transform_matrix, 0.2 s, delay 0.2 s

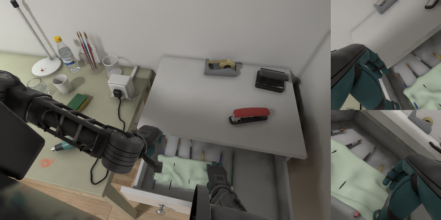R 315 -232 771, 16 3 -99, 98 13 16, 52, tips 15 13 125, 21 80 125, 4 81 125, -12 81 121. L 321 -29 933, -1 0 -100, -100 9 1, 59, tips 15 -10 124, 21 -84 125, 4 -84 125, -13 -84 122. Base. Camera 70 -158 1523, 57 17 -80, 22 -97 -5
right matrix: -0.132 0.978 0.159 0.315 0.991 0.129 0.029 -0.232 0.007 0.162 -0.987 0.771; gripper: 0.052; thumb: 0.015 0.013 0.125; index: 0.021 0.080 0.125; middle: 0.004 0.081 0.125; ring: -0.012 0.081 0.121
left matrix: -0.087 -0.996 -0.006 0.321 -0.996 0.087 -0.001 -0.029 0.002 0.006 -1.000 0.933; gripper: 0.059; thumb: 0.015 -0.010 0.124; index: 0.021 -0.084 0.125; middle: 0.004 -0.084 0.125; ring: -0.013 -0.084 0.122
base: 0.000 0.000 0.000

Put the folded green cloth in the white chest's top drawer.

right matrix: -0.129 0.979 0.160 0.316 0.992 0.127 0.027 -0.232 0.006 0.162 -0.987 0.753; index: 0.022 0.081 0.125; middle: 0.004 0.080 0.125
left matrix: -0.090 -0.996 -0.007 0.321 -0.996 0.090 0.001 -0.029 0.000 0.007 -1.000 0.933; thumb: 0.015 -0.010 0.125
